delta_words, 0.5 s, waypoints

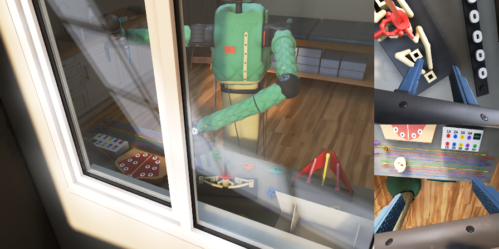R -434 707 1863, 0 100 0, -98 0 22, 110. L 11 1174 1449, 16 93 -34, -80 -8 -59, 43. Base. Camera 2097, -4 53 85, 100 7 0

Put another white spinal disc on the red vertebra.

R right 0 tipaway 0 L left 60 down 10 near 30 tipnear 11 cw 36 tipleft 2 B500500500
